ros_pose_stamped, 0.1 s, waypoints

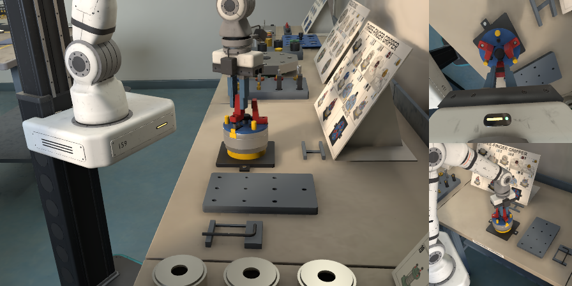R 454 77 146, 0 0 -100, 100 -5 0, 17. Base. Camera 981 -771 468, -53 75 -39, 83 56 -5
pose: {position: {x: 0.4543, y: 0.0773, z: 0.1460}, orientation: {x: 0.725, y: 0.689, z: -0.001, w: 0.002}}
gripper: {position: 0.0173}
base: {forward: 0.0000, left: 0.0000, turn_left: 0.000}

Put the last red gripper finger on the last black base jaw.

pose: {position: {x: 0.4544, y: 0.0774, z: 0.1441}, orientation: {x: 0.728, y: 0.685, z: -0.001, w: -0.002}}
gripper: {position: 0.0083}
base: {forward: 0.0011, left: 0.0000, turn_left: 0.000}
